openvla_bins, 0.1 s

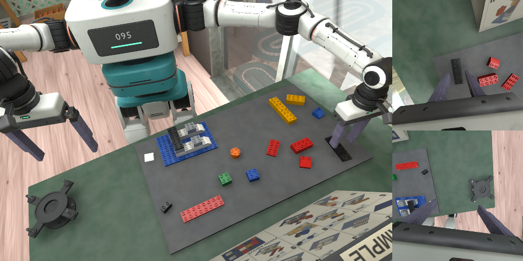R -327 50 627, 11 63 77, -99 16 0, 128. L 454 31 772, 10 63 77, -96 27 -10, 48. Base. Camera 718, -10 -63 -77

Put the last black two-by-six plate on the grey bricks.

128 128 128 128 128 128 255 128 130 131 128 128 128 95 128 128 128
